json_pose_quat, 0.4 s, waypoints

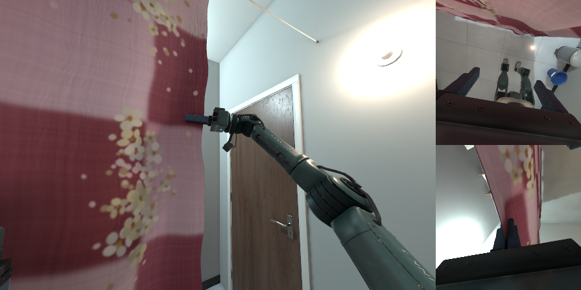R 563 -185 1600, 37 92 10, -93 37 0, 2. L 387 157 1262, 0 0 -100, 1 -100 0, 110. Base. Head -29 -6. Camera 106 -42 1465, 87 -48 10, -48 -88 0
{"right": {"position": [0.563, -0.185, 1.600], "rotation": [0.613, -0.377, 0.556, 0.416], "gripper": 0.002}, "left": {"position": [0.387, 0.157, 1.262], "rotation": [0.002, -1.000, -0.005, -0.001], "gripper": 0.110}, "base": [0.000, 0.000, 0.000], "head": [-0.499, -0.099]}

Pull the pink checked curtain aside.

{"right": {"position": [0.564, -0.173, 1.600], "rotation": [0.613, -0.378, 0.556, 0.416], "gripper": 0.000}}
